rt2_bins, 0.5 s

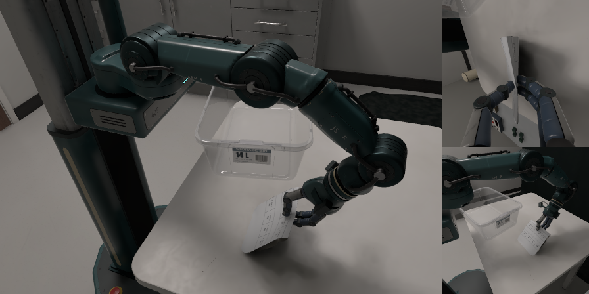R 495 -119 824, -58 0 -81, 81 0 -58, 0, tips 0 -8 122, 10 7 123, -10 7 123. Camera 556 -565 1366, -33 71 -63, 93 37 -7

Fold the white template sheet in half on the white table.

0 163 128 88 128 59 128 255 128 128 128 128 128 128 128 128 128
